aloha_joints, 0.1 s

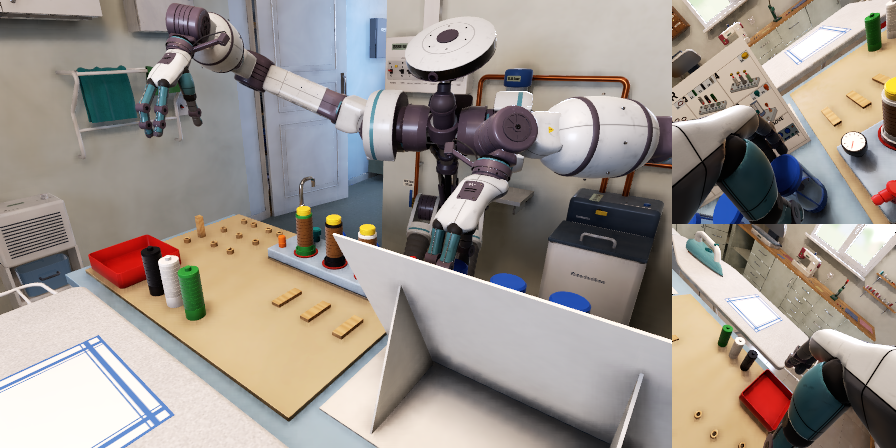R joints 36 110 21 100 103 -70 18, 664 -542 328, 0 0 -100, 100 0 0, 119, tips 21 -13 152, 30 130 154, 6 130 154. L joints 136 50 -91 113 71 -68 50, 767 128 118, 0 0 -100, -96 30 0, 71, tips 21 -12 153, 30 -103 155, 6 -103 155. Torso joints 279. Base. Camera 1444 192 479, -85 -36 -38, -38 92 -2
[2.374, 0.877, -1.580, 1.964, 1.241, -1.195, 0.868, 0.59, 0.021, -0.012, 0.153, 0.030, -0.103, 0.155, 0.006, -0.103, 0.155, 0.620, 1.921, 0.365, 1.746, 1.801, -1.214, 0.308, 1.00, 0.021, -0.013, 0.152, 0.030, 0.130, 0.154, 0.006, 0.130, 0.154, 0.279, 0.000, 0.000, 0.000]

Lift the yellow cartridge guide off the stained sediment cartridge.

[2.393, 0.875, -1.561, 1.956, 1.270, -1.219, 0.853, 0.60, 0.021, -0.012, 0.153, 0.030, -0.104, 0.155, 0.006, -0.103, 0.155, 0.620, 1.920, 0.364, 1.746, 1.801, -1.214, 0.307, 1.00, 0.021, -0.013, 0.152, 0.030, 0.130, 0.154, 0.006, 0.130, 0.155, 0.279, 0.000, 0.000, 0.000]
